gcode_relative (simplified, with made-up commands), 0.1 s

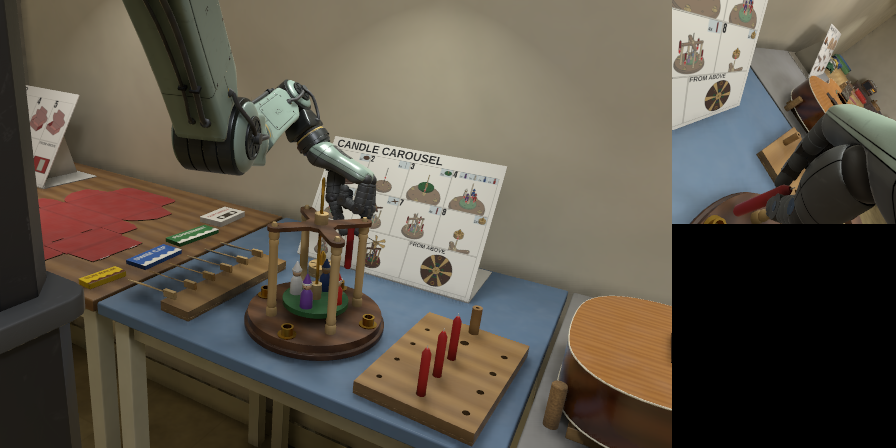R 637 34 161, -18 -15 -97, 29 -95 9, 0, tips 19 44 149, 21 72 150, 8 54 76, -13 51 67. Base. Camera -276 -415 527, 83 44 -34, 49 -87 7

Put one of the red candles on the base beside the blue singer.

G91 G1 X-0.5 Y1.6 Z-6.8
